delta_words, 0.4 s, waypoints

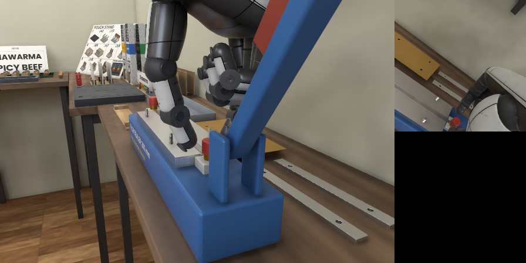R 12 99 312, 0 100 0, 93 0 37, 13, tips 21 42 176, 22 92 178, 9 62 105, -14 57 94, -30 55 84. Base. Camera 205, 0 31 95, 100 0 0

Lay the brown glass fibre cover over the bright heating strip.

R left 1 up 21 away 43 tipaway 0 close 1t500500500i500500500m499500500r500501499l500500499 B500500500
